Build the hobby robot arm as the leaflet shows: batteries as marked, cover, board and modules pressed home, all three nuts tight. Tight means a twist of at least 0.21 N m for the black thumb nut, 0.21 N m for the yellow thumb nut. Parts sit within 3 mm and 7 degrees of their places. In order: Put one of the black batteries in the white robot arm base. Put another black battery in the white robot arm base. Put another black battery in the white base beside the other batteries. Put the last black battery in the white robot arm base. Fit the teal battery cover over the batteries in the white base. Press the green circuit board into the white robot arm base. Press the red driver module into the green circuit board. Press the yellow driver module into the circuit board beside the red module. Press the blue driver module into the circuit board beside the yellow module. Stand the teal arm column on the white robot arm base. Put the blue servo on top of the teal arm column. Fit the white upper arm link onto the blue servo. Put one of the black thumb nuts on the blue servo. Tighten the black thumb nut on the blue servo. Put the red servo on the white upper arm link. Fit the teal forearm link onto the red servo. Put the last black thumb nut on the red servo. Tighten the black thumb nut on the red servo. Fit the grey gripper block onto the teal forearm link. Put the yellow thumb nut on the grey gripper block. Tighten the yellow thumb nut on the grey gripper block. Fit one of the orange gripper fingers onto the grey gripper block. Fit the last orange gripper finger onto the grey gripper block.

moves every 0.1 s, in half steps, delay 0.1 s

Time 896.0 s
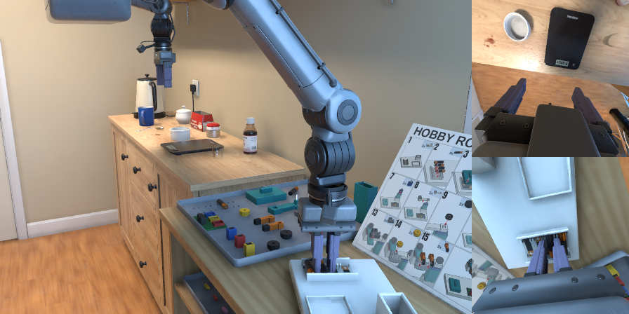C515 R539603430500600500400500498016e493474418 L428543672500600500542500409094e359450671

R498482500
R495462505
R487460522500498500500
R478470544500494502512
R463486570500490502500
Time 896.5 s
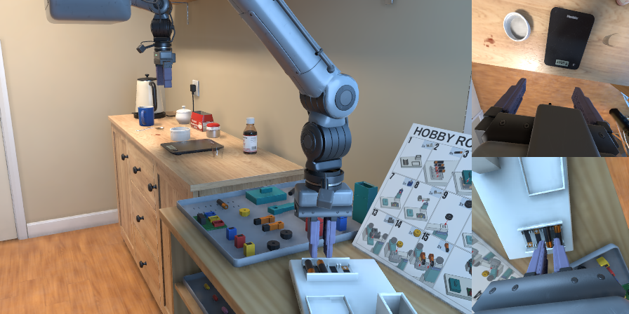C515 R536596433500600500400500497016e492470415 L428543672500600500542500409094e359450671

R455500587500488500500
R447508597500488500500
R446508599500488500500
R448508599500486500500e520518522
R448506599500486500500
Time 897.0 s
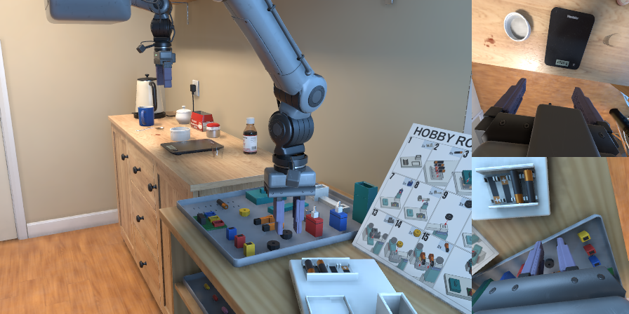C515 R523596458500600499401500485028e492471417 L428543672500600500542500409094e359450671

R450506599500488500500
R445508597500488502500
R446508599500486502500
R448506599500486500500
R450506599500488500500e527540559
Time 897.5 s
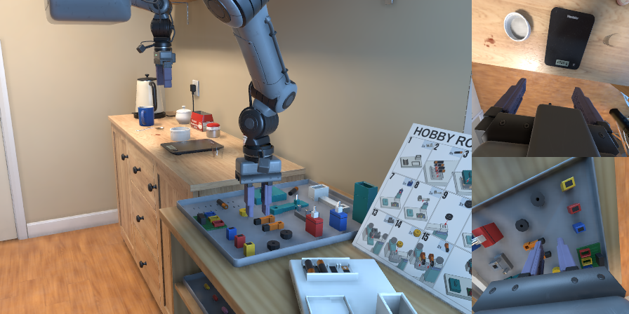C515 R509598485500600499404500473028e499480426 L428543672500600500542500409094e359450671

R447508597502488500500e527540568
R448508599500486500500
R447506597500486500500
R452504592500488500500
R457506578500490500500
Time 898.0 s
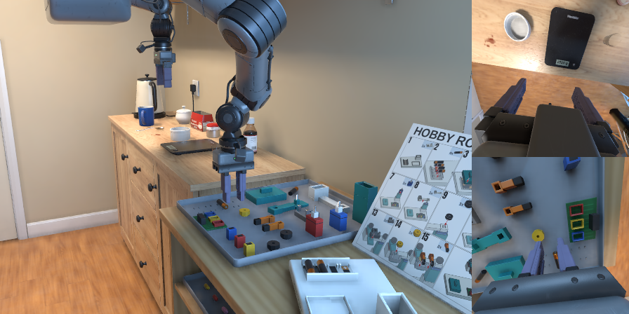C515 R495600513500600500408500461028e505493446 L428543672500600500542500409094e359450671

R467506561500492500500
R479502540500494500500
R490500519
hold
hold
